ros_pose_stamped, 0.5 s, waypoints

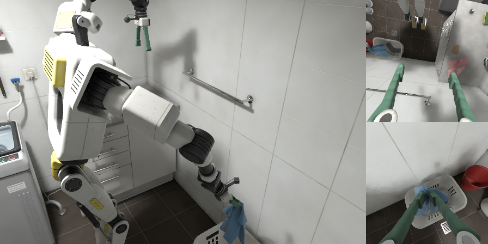R 580 -506 740, 62 -18 -76, -28 -96 0, 9. L 449 248 1412, 0 0 -100, 0 100 0, 124. Camera -217 -1198 1776, 48 73 -48, 84 -54 1
right_pose: {position: {x: 0.5795, y: -0.5057, z: 0.7402}, orientation: {x: 0.930, y: -0.134, z: 0.340, w: 0.046}}
right_gripper: {position: 0.0092}
left_pose: {position: {x: 0.4492, y: 0.2475, z: 1.4124}, orientation: {x: 0.000, y: 1.000, z: 0.001, w: 0.000}}
left_gripper: {position: 0.1240}

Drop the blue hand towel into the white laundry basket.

right_pose: {position: {x: 0.5874, y: -0.5244, z: 0.6558}, orientation: {x: 0.929, y: -0.140, z: 0.338, w: 0.048}}
right_gripper: {position: 0.0052}
left_pose: {position: {x: 0.4490, y: 0.2475, z: 1.4126}, orientation: {x: 0.000, y: 1.000, z: 0.000, w: 0.000}}
